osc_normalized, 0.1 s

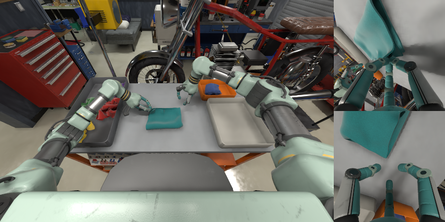R 594 -111 970, 0 21 -98, 100 1 0, 45, tips 0 -30 147, 27 16 147, -26 15 147. L 542 114 940, 1 -67 -74, -1 74 -67, 0, tips 0 8 149, 4 -5 149, -8 -5 148. Base. Head 0 52. Camera 103 1 1488, 61 0 -79, 0 -100 0

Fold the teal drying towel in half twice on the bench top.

[0.000, 0.000, 0.000, 0.000, 0.000, 0.000, 0.37, 0.000, 0.000, 0.000, 0.000, 0.000, 0.000, 0.000, 0.000, 0.000, -0.013, 0.010, 0.007, 0.000, 0.000, 0.000, 0.81, 0.000, 0.000, 0.000, 0.000, 0.000, 0.000, 0.000, 0.000, 0.000, 0.000, 0.000, 0.000, 0.000, 0.000]
